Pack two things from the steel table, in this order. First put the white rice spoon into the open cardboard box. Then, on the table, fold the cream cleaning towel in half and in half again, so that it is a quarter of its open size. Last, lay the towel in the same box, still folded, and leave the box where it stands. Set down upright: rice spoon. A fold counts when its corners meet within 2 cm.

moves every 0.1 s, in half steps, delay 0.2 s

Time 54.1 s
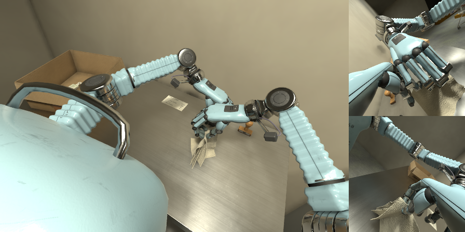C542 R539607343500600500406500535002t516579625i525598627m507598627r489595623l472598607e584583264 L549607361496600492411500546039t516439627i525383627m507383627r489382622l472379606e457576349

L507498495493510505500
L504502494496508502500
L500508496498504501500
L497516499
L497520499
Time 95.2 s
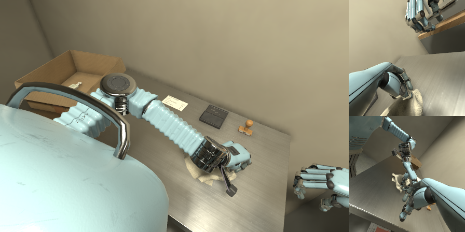C542 R606610292500600500425500566036t516563627i525616628m507616627r489617623l472619606e593574213 L567632325500600500414500448008t516424626i525399627m507398627r489399623l472397607e469572344

L498472501500502500500t500512501i500489500m499489500r500489500l501488500
L487458506500510500500t500510500m500491500r500491500
L461464521498526501500t500508499e428470525
L436476539498540501500t500501500e390476533
L421488548500550500500t501499498e370476527
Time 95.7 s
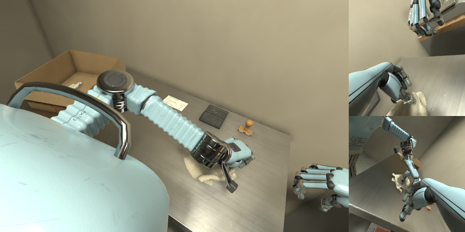C542 R607610292500600500425500566036t516563627i525616628m507616627r489617623l472619606e593574213 L566627326500600501413500451035t516436628i525385627m506385627r489384623l473381607e467569345

L420492546500552500500
L426494541497546499500
L436496539497542499500
L440498542500538500500e433520501
L436502543500538500500e436554504
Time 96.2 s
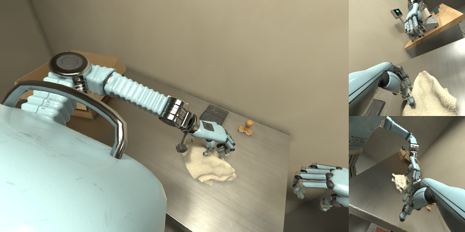C542 R606610292500600500425500566036t516563627i525616628m507616627r489617623l472619606e593574213 L547623337500600500400500492038t516438627i525384627m507384627r489383623l473380607e437562350

R498498501 L433512540498536501500e442560502
L439516535497530499500e458548499
L449524529498522501500
L460524524498514501500
L472518517498510501500
